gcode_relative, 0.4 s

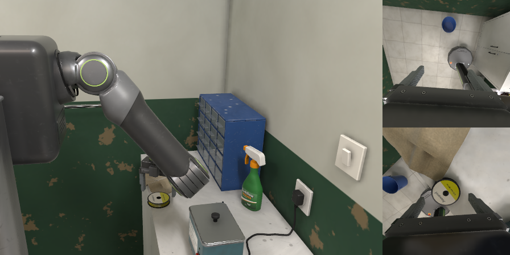R 296 -409 953, 0 0 -100, -51 -86 0, 110. L 311 320 1370, 0 0 -100, 0 -100 0, 110. Camera -749 -281 1576, 92 -22 -34, -22 -98 3

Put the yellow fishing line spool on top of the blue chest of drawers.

T1 G91 G1 X0.2 Y-0.4 Z-1.7
T2 G91 G1 X0.1 Y-0.4 Z0.1
